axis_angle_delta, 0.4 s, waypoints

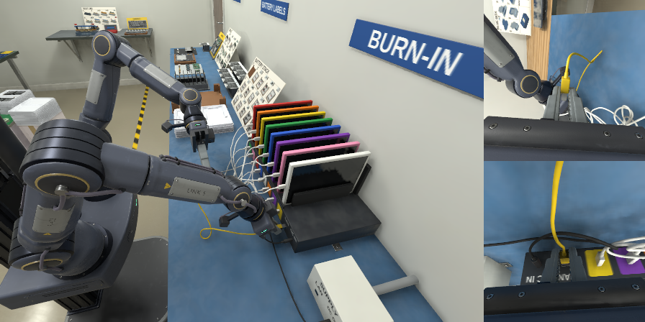R 630 -240 32, 57 -1 -82, 0 100 0, 13. L 455 -93 184, 7 -86 -50, -4 50 -87, 11. Base. Camera 432 -585 607, 20 74 -64, 97 -24 1

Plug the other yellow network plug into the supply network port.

right position: 0.6 0.0 0.0; gripper: 0.8
left gripper: 0.8
base: 0.0 0.0 0.0
